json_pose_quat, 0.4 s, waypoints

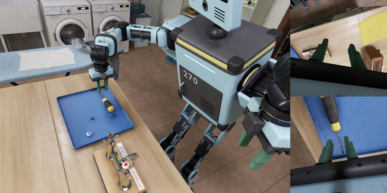R 438 -337 946, 0 0 -100, 100 -8 0, 28. L 389 371 1214, 0 1 -100, 57 82 0, 50. Base. Camera 755 427 1563, -49 -61 -63, -82 57 9
{"right": {"position": [0.438, -0.337, 0.946], "rotation": [0.001, -0.734, -0.679, 0.001], "gripper": 0.028}, "left": {"position": [0.389, 0.371, 1.214], "rotation": [0.002, -0.300, -0.954, -0.003], "gripper": 0.050}, "base": [0.000, 0.000, 0.000]}

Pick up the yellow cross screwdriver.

{"right": {"position": [0.435, -0.339, 0.927], "rotation": [0.001, -0.729, -0.684, 0.001], "gripper": 0.022}, "left": {"rotation": [0.001, -0.301, -0.954, -0.002]}}
